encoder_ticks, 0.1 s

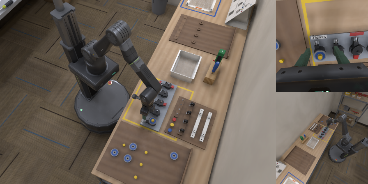R joints 1 45 82 0 53 -17, 587 -73 892, 0 1 -100, -27 96 1, 67. Torso joints 455. Base. Camera 925 -575 2189, -32 39 -86, 77 64 0
2059,2562,2980,2054,2648,1852,67,455,0,0,2048

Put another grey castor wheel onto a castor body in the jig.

2059,2562,2980,2053,2648,1853,67,455,17,-56,2048
